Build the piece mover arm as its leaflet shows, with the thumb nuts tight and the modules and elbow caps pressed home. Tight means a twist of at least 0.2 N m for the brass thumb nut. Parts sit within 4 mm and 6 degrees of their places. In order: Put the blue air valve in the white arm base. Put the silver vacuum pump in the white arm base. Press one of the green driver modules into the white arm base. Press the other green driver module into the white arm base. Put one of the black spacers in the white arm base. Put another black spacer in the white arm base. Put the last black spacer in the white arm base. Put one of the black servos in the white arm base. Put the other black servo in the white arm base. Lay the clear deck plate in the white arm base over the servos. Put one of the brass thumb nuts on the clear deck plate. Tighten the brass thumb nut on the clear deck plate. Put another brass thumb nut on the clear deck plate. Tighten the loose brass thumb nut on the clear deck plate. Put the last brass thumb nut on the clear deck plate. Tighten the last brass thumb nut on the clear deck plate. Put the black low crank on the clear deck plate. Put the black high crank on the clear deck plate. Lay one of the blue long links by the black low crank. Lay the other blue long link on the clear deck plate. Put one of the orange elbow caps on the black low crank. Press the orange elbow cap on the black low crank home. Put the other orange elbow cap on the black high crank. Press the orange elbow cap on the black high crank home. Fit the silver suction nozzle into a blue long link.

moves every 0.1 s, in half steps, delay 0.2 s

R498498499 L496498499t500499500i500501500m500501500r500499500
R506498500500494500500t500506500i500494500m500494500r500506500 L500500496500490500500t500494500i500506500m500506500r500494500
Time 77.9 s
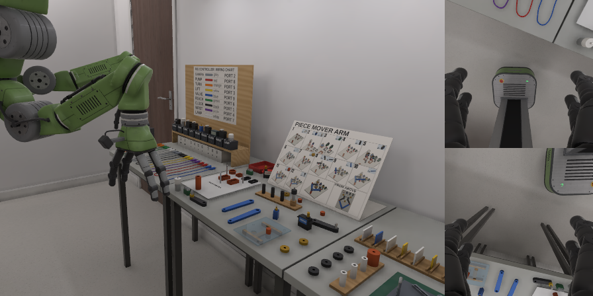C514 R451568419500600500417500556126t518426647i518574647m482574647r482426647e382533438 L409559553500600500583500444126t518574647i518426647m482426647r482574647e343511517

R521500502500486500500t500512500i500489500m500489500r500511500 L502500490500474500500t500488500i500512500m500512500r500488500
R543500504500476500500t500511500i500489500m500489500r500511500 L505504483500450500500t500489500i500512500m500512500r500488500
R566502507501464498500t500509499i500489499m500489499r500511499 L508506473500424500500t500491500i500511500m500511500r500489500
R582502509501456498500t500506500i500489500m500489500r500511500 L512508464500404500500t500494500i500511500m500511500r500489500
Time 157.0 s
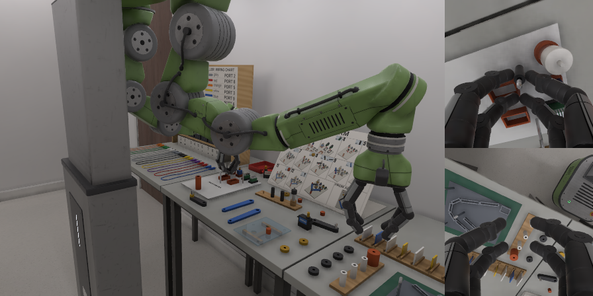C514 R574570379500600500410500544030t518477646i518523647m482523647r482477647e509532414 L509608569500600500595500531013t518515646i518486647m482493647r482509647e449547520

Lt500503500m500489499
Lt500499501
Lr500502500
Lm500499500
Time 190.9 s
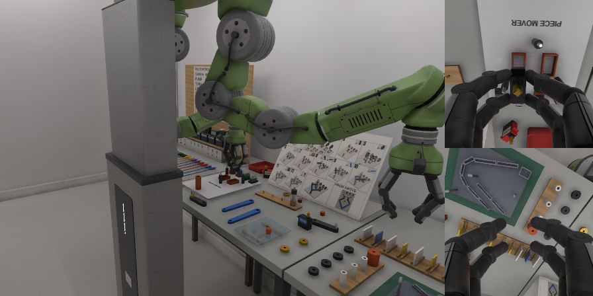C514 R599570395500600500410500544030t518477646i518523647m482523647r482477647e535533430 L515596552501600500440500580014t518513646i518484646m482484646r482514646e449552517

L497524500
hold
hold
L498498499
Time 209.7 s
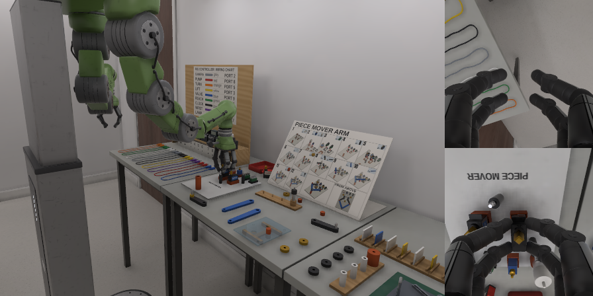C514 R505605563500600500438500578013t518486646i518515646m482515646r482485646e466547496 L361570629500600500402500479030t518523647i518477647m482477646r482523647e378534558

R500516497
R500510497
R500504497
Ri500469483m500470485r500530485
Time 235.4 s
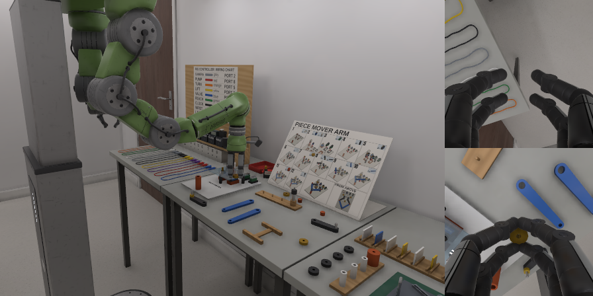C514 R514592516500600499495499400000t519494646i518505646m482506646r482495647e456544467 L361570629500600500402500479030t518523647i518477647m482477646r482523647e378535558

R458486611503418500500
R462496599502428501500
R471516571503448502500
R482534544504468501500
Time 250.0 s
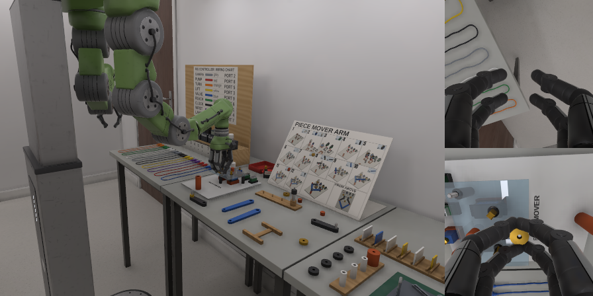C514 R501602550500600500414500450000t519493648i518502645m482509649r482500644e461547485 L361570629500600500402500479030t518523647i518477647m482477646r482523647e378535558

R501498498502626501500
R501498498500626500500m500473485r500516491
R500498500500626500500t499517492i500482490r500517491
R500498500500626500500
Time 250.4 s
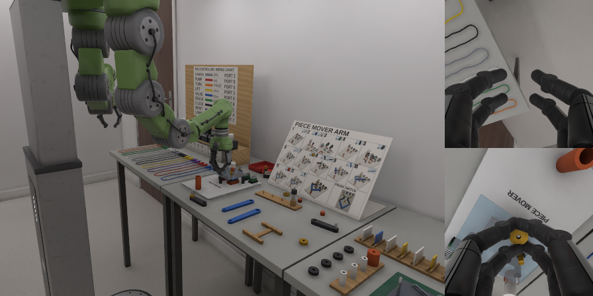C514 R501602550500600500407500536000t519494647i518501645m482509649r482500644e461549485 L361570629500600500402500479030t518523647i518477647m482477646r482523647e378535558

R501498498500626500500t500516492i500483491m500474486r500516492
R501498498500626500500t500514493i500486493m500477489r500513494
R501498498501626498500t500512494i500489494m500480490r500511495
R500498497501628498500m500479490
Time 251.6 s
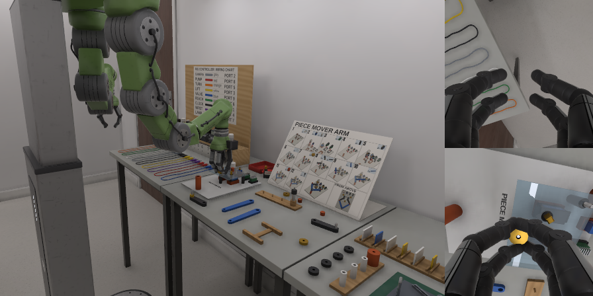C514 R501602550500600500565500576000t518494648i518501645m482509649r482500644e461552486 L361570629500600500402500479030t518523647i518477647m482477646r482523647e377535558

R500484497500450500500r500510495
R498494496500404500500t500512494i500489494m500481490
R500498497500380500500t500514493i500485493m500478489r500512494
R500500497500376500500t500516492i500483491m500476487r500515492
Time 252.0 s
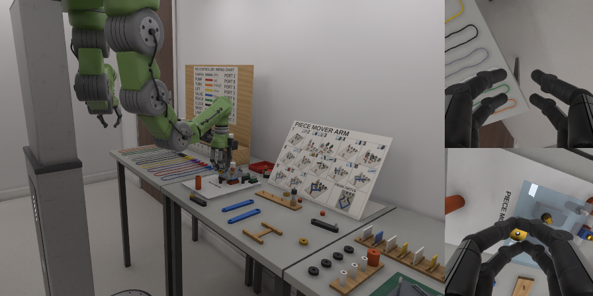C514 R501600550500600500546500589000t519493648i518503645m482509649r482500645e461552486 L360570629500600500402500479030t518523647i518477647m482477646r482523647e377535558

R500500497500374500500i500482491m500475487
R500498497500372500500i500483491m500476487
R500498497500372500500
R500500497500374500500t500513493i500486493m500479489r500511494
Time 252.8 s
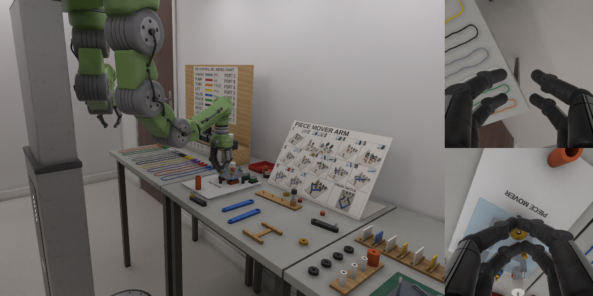C514 R501600550500600500403500526000t519492648i518503645m482509649r482499645e461549485 L361570629500600500402500479030t518523647i518477647m482477646r482523647e378535558

R501498498500374500500
R501498498501374498500
R500498497501374498500m500494497
R498500496500374500500t500504498
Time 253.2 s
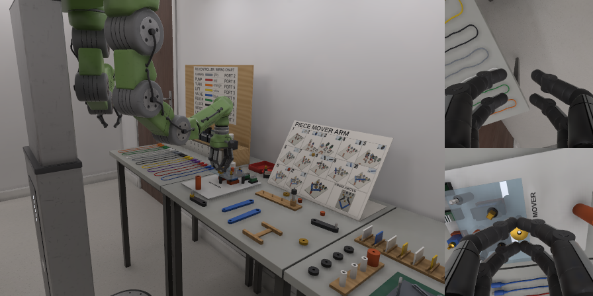C514 R501600551500600500419500441000t519492647i518504645m482507648r482495646e461547485 L361570629500600500402500479030t518523647i518477647m482477646r482523647e378535558

R500498497500374500500i500498499r500503498
R500500497500374500500
R500500497501374498500
R500498497501374498500m500495497
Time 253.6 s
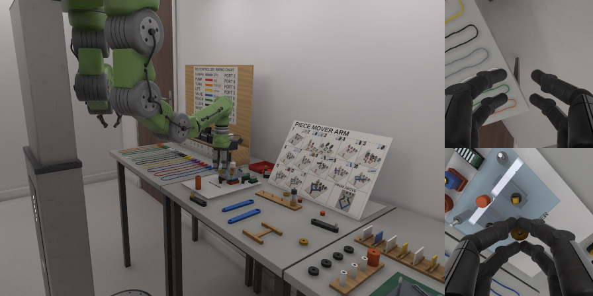C514 R501600550500600500496500400000t519492647i518504645m482507647r482495645e461544485 L361570629500600500402500479030t518523647i518477647m482477646r482523647e378535558

R500498497500374500500r500503499
R500500497500382500500
R500506497500424500500
R500512497500478500500
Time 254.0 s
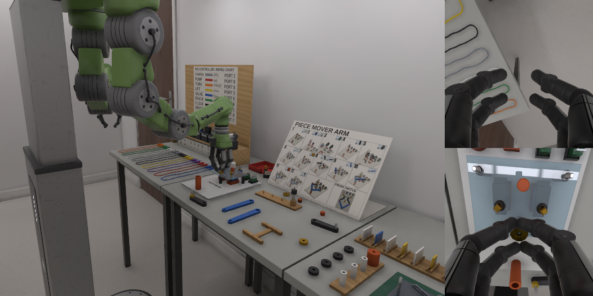C514 R501600551500600500575500434000t519492647i518504645m482507647r482495645e461542485 L361570629500600500402500479030t518523647i518477647m482477646r482523647e378535558

R498510499500544500500t500503498
R500506497500596500500r500502499
R501506498502622501500m500495498
R501502498503628500500i500499500
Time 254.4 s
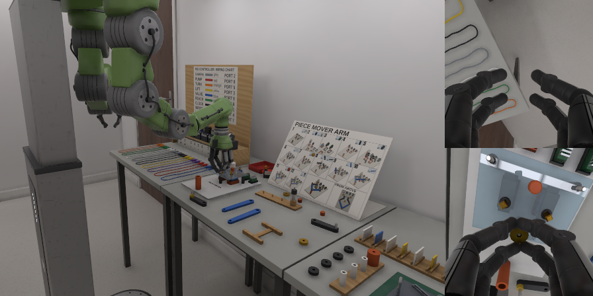C514 R501601550500600500576500436000t519491647i518504645m482508647r482495645e461541485 L360570628500600500402500479030t518523647i518477647m482477646r482523647e378535558

R500500497501626498500
R500498497500628500500
R500500500500626500500
R500500500500626500500
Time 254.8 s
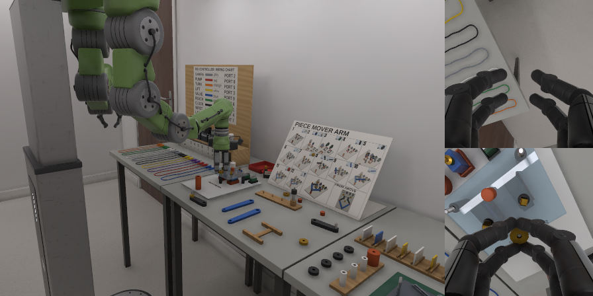C514 R501602550500600500497500400000t519491647i518504645m482508647r482495645e460545484 L361570629500600500402500479030t518523647i518477647m482477646r482523647e378535558

R500500497500626500500i500499500
R500500497502626501500
R498500499500626500500
R498498499500626500500
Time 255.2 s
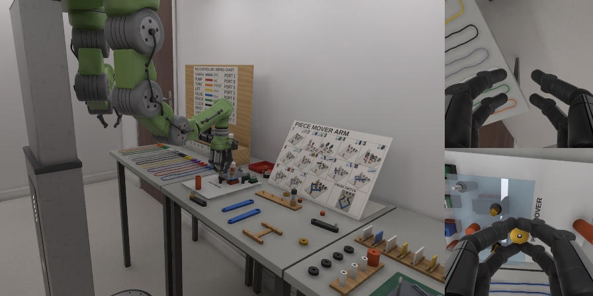C514 R501602550500600500420500440000t519491647i518504645m482508647r482495645e461547485 L361570629500600500402500479030t518523647i518477647m482477646r482523647e378535558

R498498499500628500500
R500500500502626501500t500503498
R500500500502626501500
R500498500502626501500t500507497i500496498m500491496r500507497
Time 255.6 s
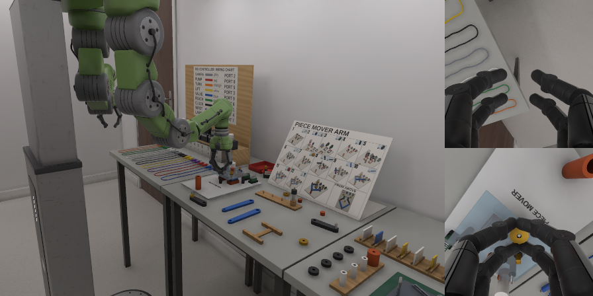C514 R501602550501600500403501525000t519491647i518504645m482507647r482494645e461549485 L361570629500600500402500479030t518523647i518477647m482477646r482523647e378535558

R500498500500626500500t500514494i500487493m500482491r500516492
R501498498500626500500t500519490i500480488m500475485r500523487
R501498498500626500500i500481489m500475486r500523487
R501500498500626500500t500517491i500480489r500524487
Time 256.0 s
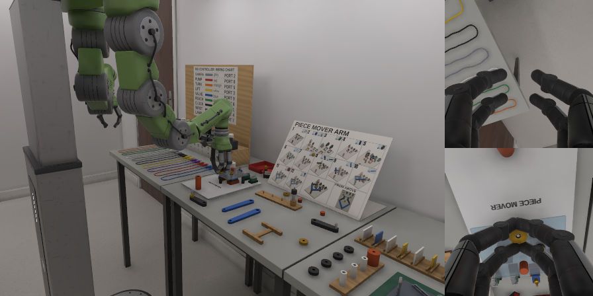C514 R501602550500600500459500591000t519494646i518501644m482506646r482495645e461551485 L361570629500600500402500479030t518523647i518477647m482477646r482523647e377535558

R501500498500626500500r500523488
R500498497502618501500t500518491m500475486
R500498497503578500500i500480490r500524488
Rm500474486
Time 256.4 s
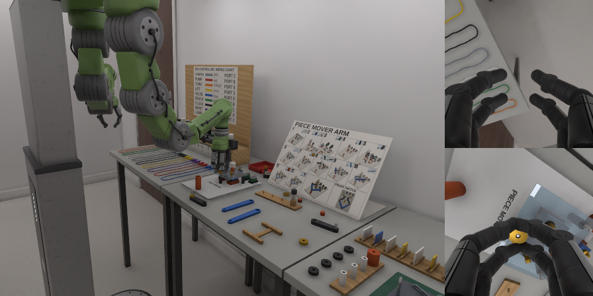C514 R501602550500600500546500589000t519493646i518501643m482506646r482496645e461552486 L360570629500600500402500479030t518523647i518477647m482477646r482523647e377535558

Rt499516493i500483492m500477489r500521490
Rt499515494i500485493m500479490r500519491
Rt499518491i500482490m500475486r500522488
R498494499t500519490i500480488m500473484r500524486
R498488499500492500500
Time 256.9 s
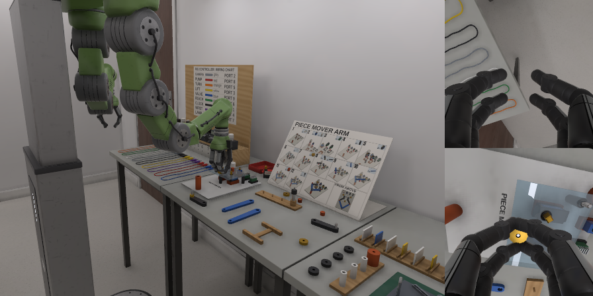C514 R501601550500600501565499576000t519493647i518500644m482507647r482496646e461552485 L360570629500600500402500479030t518523647i518477647m482477646r482523647e378535558

R500488500500450500500t500517491i500483491m500476487r500521489
R500492497500406500500t500519490i500482490m500475486r500522488
R500498497498380499500t500518491i500483491m500477488r500520489
R500498497498374499500t500520490i500480489m500474486r500523487
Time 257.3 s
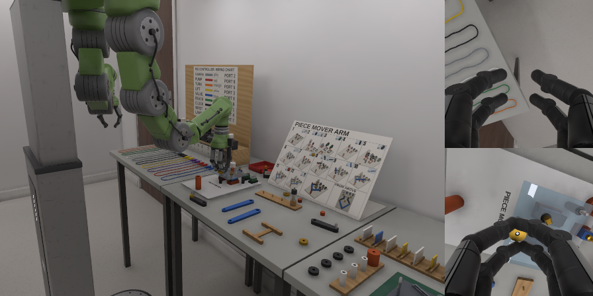C514 R501600551500600501546499589000t519492648i518501645m482506647r482496646e461552486 L361570629500600500402500479030t518523647i518477647m482477646r482523647e377535558

R500498497500374500500t500521489i500480488m500474485
R500500497500374500500t500520490i500481490m500475486r500522488
R501498498500374500500
R500500497500372500500
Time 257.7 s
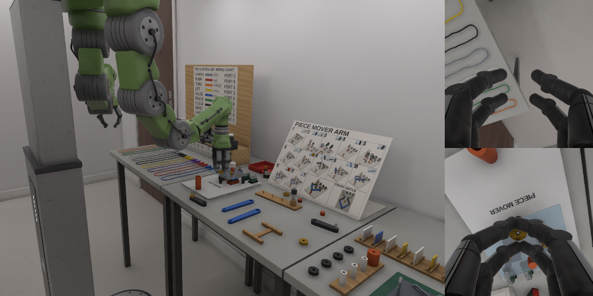C514 R501600551500600500461500592000t519492648i518501645m482506647r482496646e461551485 L361570629500600500402500479030t518523647i518477647m482477646r482523647e377535558

R500498497500372500500t500513494i500489495m500484492r500513494
R501498498500374500500t500506497i500499499m500494497r500504498
R500498497500374500500t500505497i500500499m500495497r500502498
R500498497501374498500r500503498
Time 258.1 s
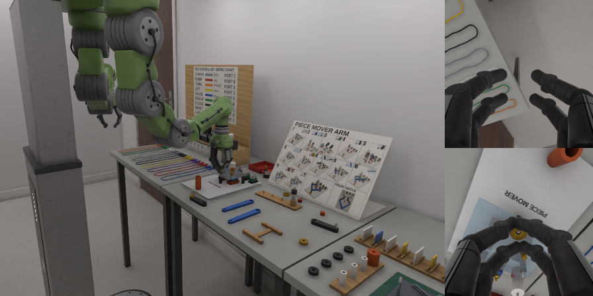C514 R501600551500600500403500526000t519492648i518502645m482507647r482496646e461549485 L360570629500600500402500479030t518523647i518477647m482477646r482523647e378535558

R500498497501374498500m500494497
R500500497500374500500
R500500497500374500500
R500500497500374500500
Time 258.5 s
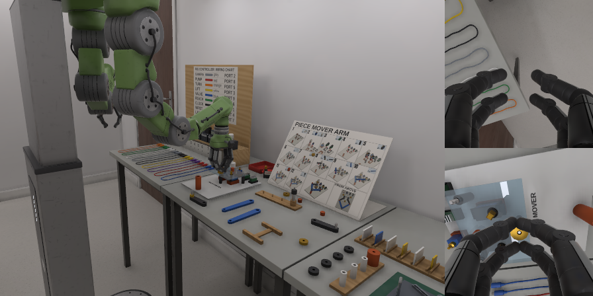C514 R501600551500600500419500441000t519492647i518504645m482507647r482495646e461547485 L361570629500600500402500479030t518523647i518477647m482477646r482523647e378535558

R500498497501374498500t500504497
R500498497501374498500i500498499
R500500497500374500500
R498498499500374500500t500504498i500499500m500495497
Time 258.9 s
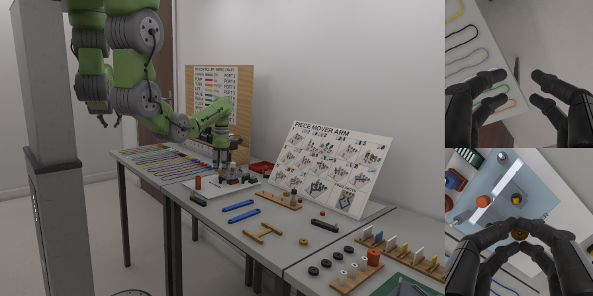C514 R501600551500600500496500400000t519491647i518504645m482507647r482495646e461545485 L361570629500600500402500479030t518523647i518477647m482477646r482523647e378535558

R500498497500374500500r500503498
R500500497500382500500
R501506498500424500500
R500512497500478500500m500495498
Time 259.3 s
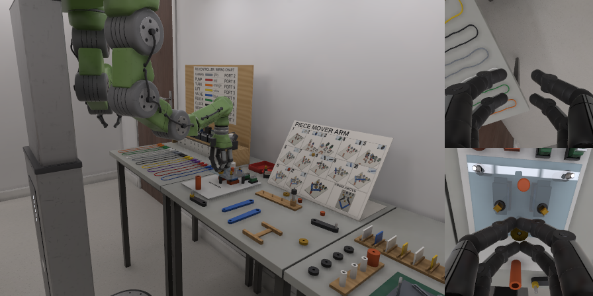C514 R501600550500600500576500434000t519491647i518504645m482507647r482495646e461542485 L361570629500600500402500479030t518523647i518477647m482477646r482523647e378535558

R500510497502544501500
R500508497502596501500
R501504498501622498500i500499500
R500500500500628500500
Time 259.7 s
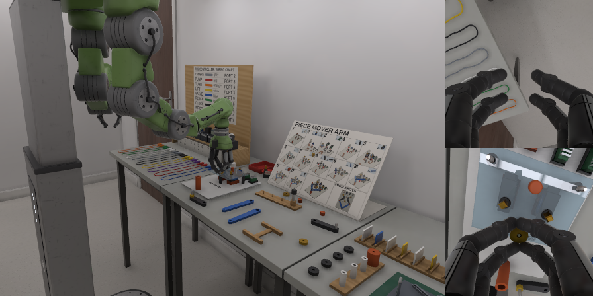C514 R501602550500600500576500436000t519491647i518504645m482507646r482494645e461542485 L360570628500600500402500479030t518523647i518477647m482477646r482523647e378535558

R498500499500626500500
R501500498500626500500t500503498m500495498
R500498497500628500500
R500498497500626500500
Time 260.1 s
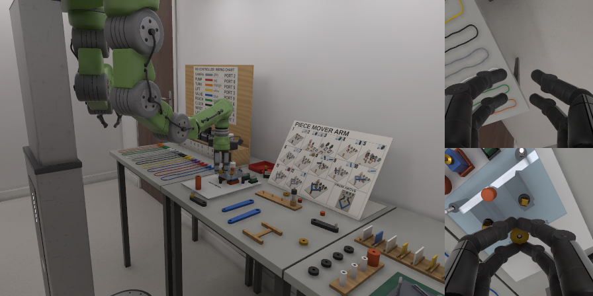C514 R501602550500600500497500400000t519491647i518504645m482507646r482495645e461545485 L361570629500600500402500479030t518523647i518477647m482477646r482523647e377535558

R500498500500626500500
R500500500500626500500
R498500499500626500500
R498500499500628500500
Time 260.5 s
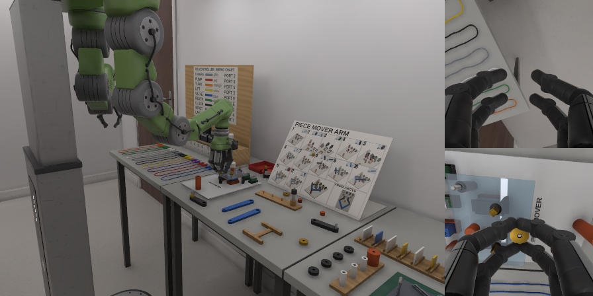C514 R501602550500600500420500440000t519491646i518504645m482507646r482495645e461547485 L361570629500600500402500479030t518523647i518477647m482477646r482523647e378535558

R498500499500628500500i500499500m500496498r500503499
R500498500500626500500i500501500
R500500500500626500500i500501500
R500500500500626500500r500503499
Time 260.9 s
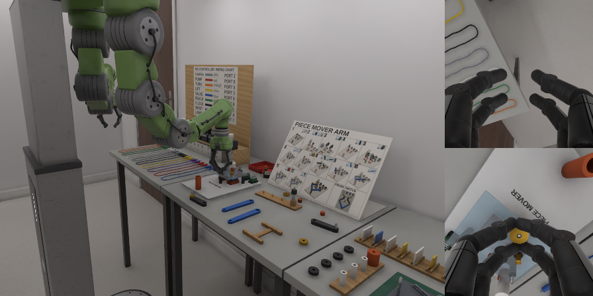C514 R501602550500600500403500526000t519491646i518503644m482507646r482494645e461549485 L361570629500600500402500479030t518523647i518477647m482477646r482523647e378535558

R500498500501626498500
R500498500503626500500
R501498498502626501500
R500498497502626501500t500507498i500496499m500491497r500507497
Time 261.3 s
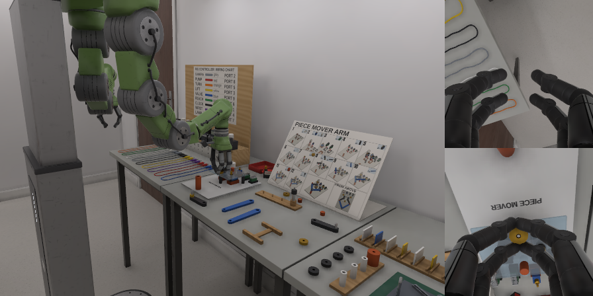C514 R501602550501600500459500591000t519491646i518504644m482507646r482494646e461551485 L361570629500600500402500479030t518523647i518477647m482477646r482523647e377535558

R500500497500626500500t500514494i500486493m500482491r500517491
R500500497500618500500t500519491i500479489m500475486r500524487
R500500497500578500500i500478489m500475486r500524487
Rr500524487
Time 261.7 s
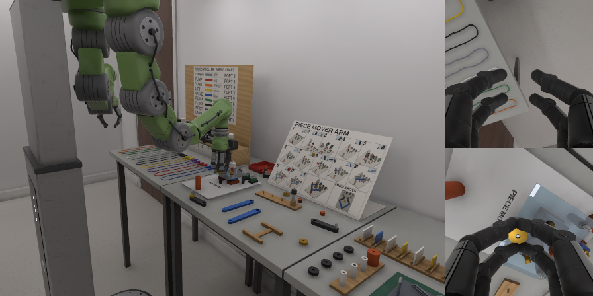C514 R501602551500600500546500589000t519492646i518503644m482506646r482495645e461552485 L361570629500600500402500479030t518523647i518477647m482477646r482523647e377535558

Rt499516493i500482491m500478489r500520490
Rt499514494i500485493m500482491r500517492
R498498499500500500500m500481491
R498492499i500484493r500518492
R500486497500492500500t500515493
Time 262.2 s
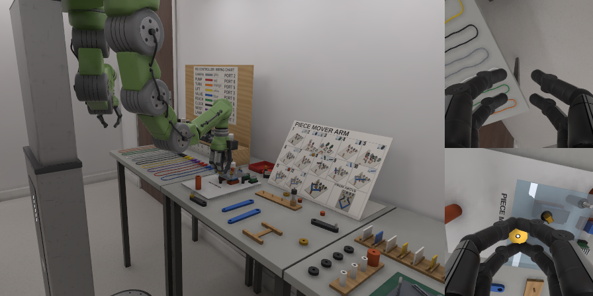C514 R501602550500600500565500576000t519492647i518503645m482506646r482495646e461552485 L361570629500600500402500479030t518523647i518477647m482477646r482523647e377535558

R500486497500450500500t500517492i500481490m500478488r500521489
R498492499500404500500t500515493i500484492m500480490r500518491
R500498497500380500500t500513494i500486493m500482492r500516492
R500500497500376500500t500515493i500484492m500480490r500518491
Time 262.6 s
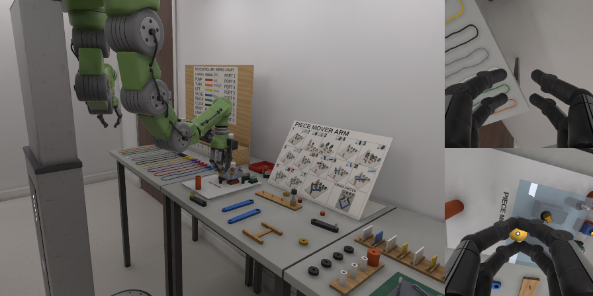C514 R501600551500600500554500584000t519493647i518503645m482506647r482496646e461552486 L361570629500600500402500479030t518523647i518477647m482477646r482523647e377535558

R500500497500374500500t500517492i500481490m500478488r500520489
R500500497500372500500t500518491i500479489m500475487r500523488
R501498498500374500500t500520490i500477487m500473485r500525486
R500498497500374500500
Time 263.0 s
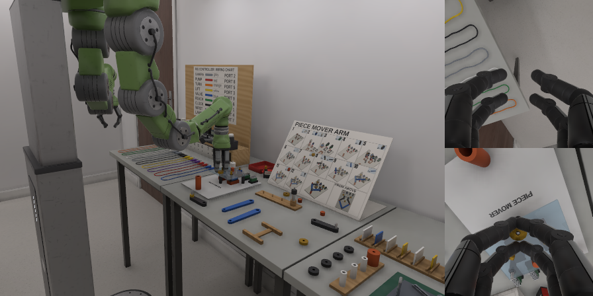C514 R501600550500600500471500596000t519493647i518503645m482506647r482496646e461551485 L361570629500600500402500479030t518523647i518477647m482477646r482523647e377535558

R500498497500374500500t500512494i500487493m500483491r500515492
R500498497501374498500t500505497i500495498m500493496r500506497
R500500497500374500500t500504498i500498499m500495497r500503498
R500500497500374500500
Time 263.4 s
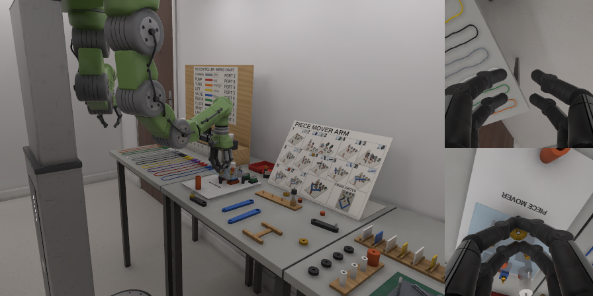C514 R501600551500600500407500537000t519493647i518503646m482506647r482496647e461549485 L360570629500600500402500479030t518523647i518477647m482477646r482523647e378535558

R500498497500374500500t500504497
R500498497501374498500
R501498498501374498500
R500500497500374500500i500497499m500495498
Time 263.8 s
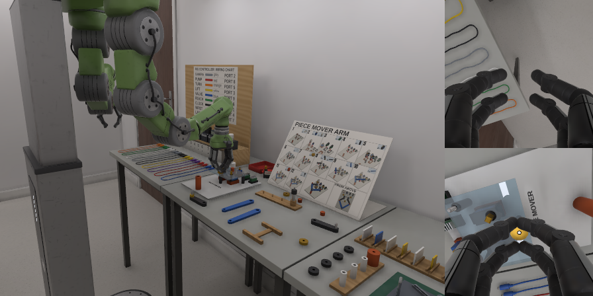C514 R501600550500600500413500450000t519492647i518505646m482507647r482494646e461547485 L361570629500600500402500479030t518523647i518477647m482477646r482523647e378535558

R500500497500374500500
R500498497500374500500i500498499r500504498
R500498497501374498500
R500498497501372498500
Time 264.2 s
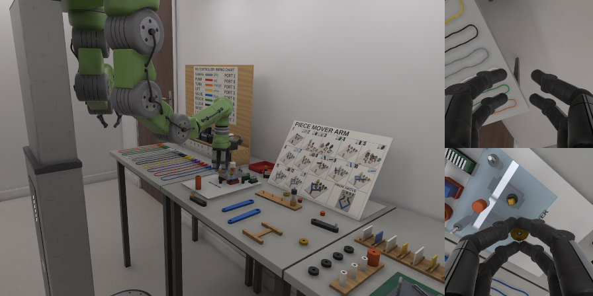C514 R501600551500600500485500401000t519492647i518504646m482507647r482494646e461545485 L361570629500600500402500479030t518523647i518477647m482477646r482523647e378535558

R498498499500372500500t500504498
R500500497500382500500m500496497
R500506497500424500500e500484500 Le500502500
R500512497500478500500
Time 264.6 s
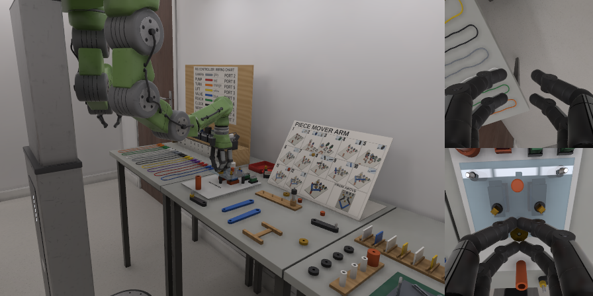C514 R501600551500600500568500427000t519492646i518505646m482507647r482494646e461542485 L361570629500600500402500479030t518523647i518477647m482477646r482523647e378535558

R500510497500546500500t500503498r500503498
R500508497500596500500i500498499
R501504498502622501500
R501500498503628500500
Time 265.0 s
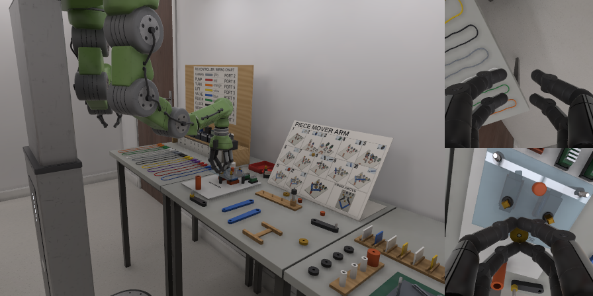C514 R501601550500600500582500443000t519492646i518504645m482507646r482495646e461541485 L360570629500600500402500479030t518523647i518477647m482477646r482523647e377535558

R500500497501628498500
R500500497500626500500
R500498500500626500500
R501498498500626500500
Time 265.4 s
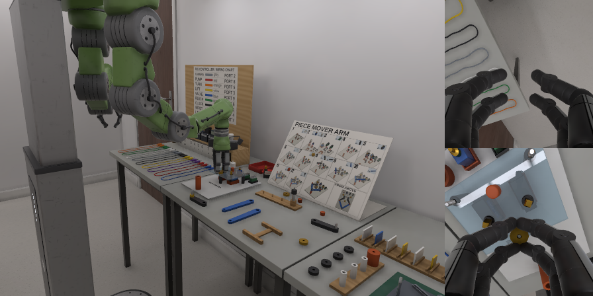C514 R501602550500600500508500400000t519491646i518504645m482507646r482495645e460544484 L361570629500600500402500479030t518523647i518477647m482477646r482523647e378535558

R500500497500626500500t500499501i500504502m500501501r500497502
R498500499500626500500
R498500499500626500500r500498501
R498500499502626501500t500498499i500505501m500502500r500497500
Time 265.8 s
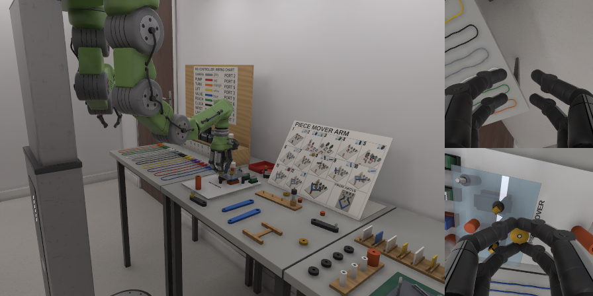C514 R501602550500600500427500431000t519491646i518505645m482508646r482494645e461546485 L361570629500600500402500479030t518523647i518477647m482477646r482523647e377535558

R498498499502626501500t500505496i500495496m500492495r500508495
R498498499500626500500t500512493i500486491m500482490r500517490
R498498499500628500500t500516492i500480488m500477487r500523487
R500498500500626500500t500511495i500486493m500483491r500517491
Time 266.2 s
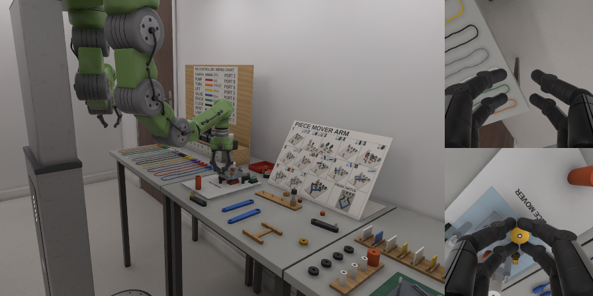C514 R501602550500600500401500514000t519490646i518505645m482508646r482492646e461548485 L361570629500600500402500479030t518523647i518477647m482477646r482523647e378535558

R500498500502626501500t500514493i500482490m500480489r500520489
R501498498502626501500m500479489
R501498498500626500500r500521489
R501498498500626500500i500482490
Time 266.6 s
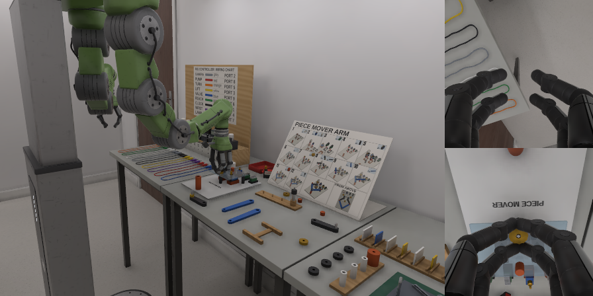C514 R501602550500600500449500586000t519492645i518503643m482506645r482495644e461550485 L360570629500600500402500479030t518523647i518477647m482477646r482523647e377535558

R498498499500628500500t499515493
R500498497500618500500
R500498497500576500500i500481490
R498498499501530498500m500478489r500521489
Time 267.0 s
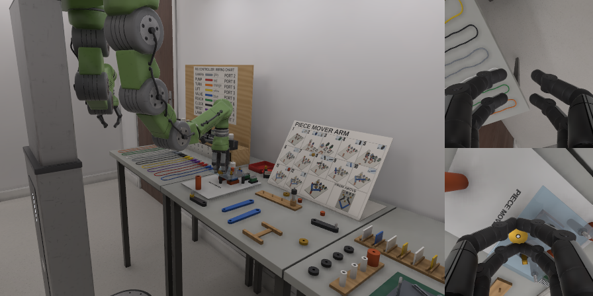C514 R501602550500600500536500593000t519493645i518503643m482506645r482495644e461551485 L361570629500600500402500479030t518523647i518477647m482477646r482523647e377535558

Rt500513494i500484492m500481491r500518491
Rt500512495i500486493m500484492r500516492
Rt500514494i500483491m500480490r500520490
R500492497t500516492i500480489m500478487r500522488
